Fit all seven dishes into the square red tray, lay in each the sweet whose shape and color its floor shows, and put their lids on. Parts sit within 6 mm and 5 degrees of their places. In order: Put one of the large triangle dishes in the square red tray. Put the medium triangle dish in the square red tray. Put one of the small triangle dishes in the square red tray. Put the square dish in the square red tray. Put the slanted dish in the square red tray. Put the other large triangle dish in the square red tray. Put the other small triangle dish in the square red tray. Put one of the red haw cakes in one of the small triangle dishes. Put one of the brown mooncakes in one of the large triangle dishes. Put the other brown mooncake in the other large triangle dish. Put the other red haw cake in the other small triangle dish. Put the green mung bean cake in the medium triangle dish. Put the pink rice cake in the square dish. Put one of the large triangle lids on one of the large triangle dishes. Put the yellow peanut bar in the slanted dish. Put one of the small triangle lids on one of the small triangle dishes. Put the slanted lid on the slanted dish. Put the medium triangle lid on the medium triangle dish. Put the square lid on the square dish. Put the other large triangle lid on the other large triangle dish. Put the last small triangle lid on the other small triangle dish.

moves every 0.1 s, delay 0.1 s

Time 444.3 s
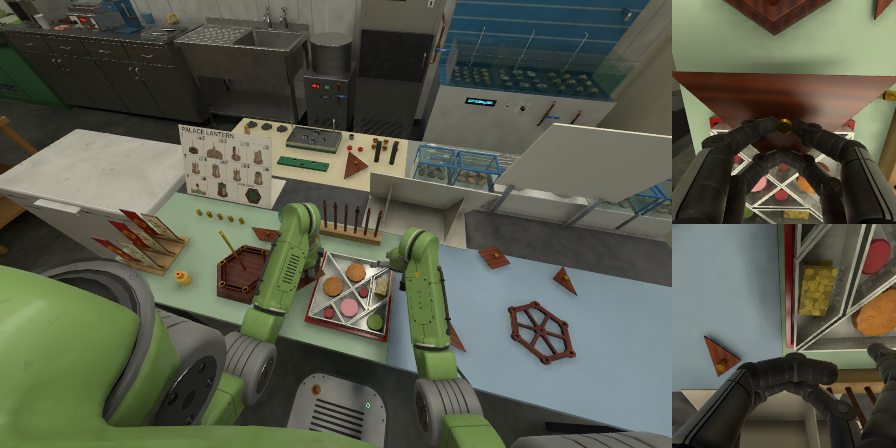C553 R552677343508595531403501523044t518529603i518589637m482505640r482495640e552639249 L480674338500600499523501597009t518512646i518487646m482495645r482505645e459626264

R510501499495500492500t500500498i500505497 Li503542472
R515503498493500488500i500506496 Li503542472
R518504498492501485500i500506497 Li503542472
R519503498491501484500t500500501i500504498 Lt499469481i503542472
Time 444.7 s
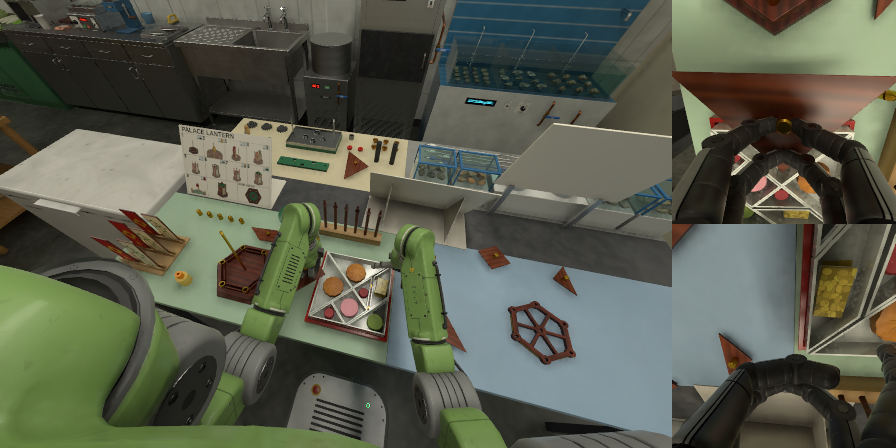C553 R557679343522595523404516523052t518528600i518596633m482505639r482495640e551637253 L480674338500600499523501597009t518512646i518487646m482495645r482505645e459626264

R516502498492501486500i500504497 Li503542472
R511501498495501490500i500504497 Li503542471
R506500498497501494500t500500501 Lt501470481i503543471
Ri500502498 Li503543471
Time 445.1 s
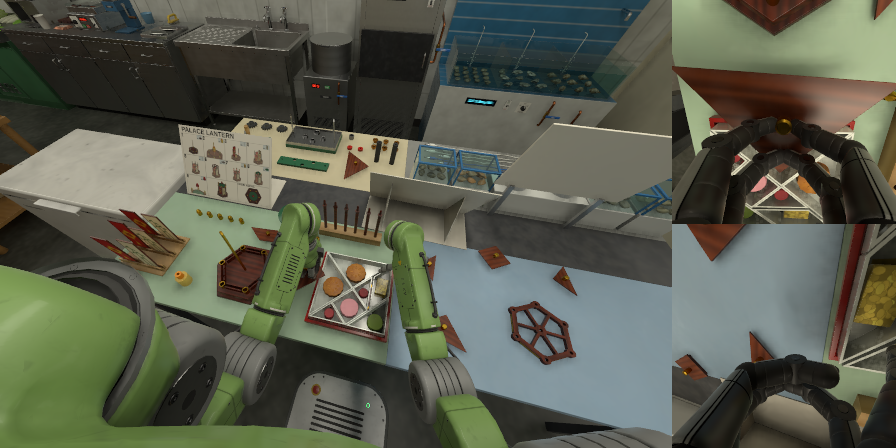C553 R563680342538591514409535522058t518528601i518603629m482505639r482495640e550636257 L480674338500600499523501597009t517511645i518487646m482495645r482505645e459626264

Rt500500499 Li503543471
Li503543471
Ri500504496 Lt500470481i503543471
R501499499500500499500t500500499 Li503543471
